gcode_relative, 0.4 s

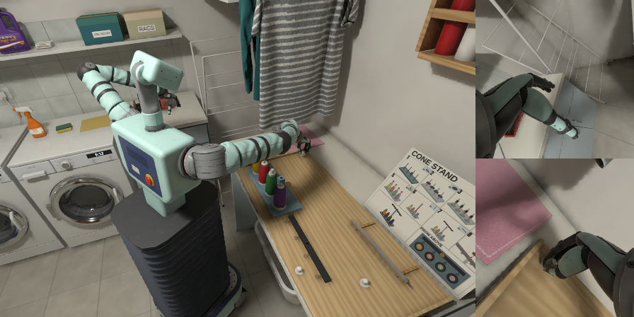R 688 -222 43, 1 -1 -100, 88 -47 1, 9, tips 13 28 104, 20 49 105, 5 51 105. L 382 443 227, 0 0 -100, -94 -34 1, 81, tips 13 10 103, 18 -89 104, 3 -90 105. Base. Camera -348 -743 861, 57 56 -60, 67 -74 -6

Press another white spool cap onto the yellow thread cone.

T1 G91 G1 X-36.3 Y-20.2 Z23.5 A-0.1 B0.2 C0.5 S0.0
T1 M100 (thumb) -1.0 1.2 -0.8
T1 M100 (index) 0.3 -1.5 -0.6
T1 M100 (middle) 0.1 -2.1 -0.3
T2 G91 G1 X-0.1 Y-0.6 Z0.3
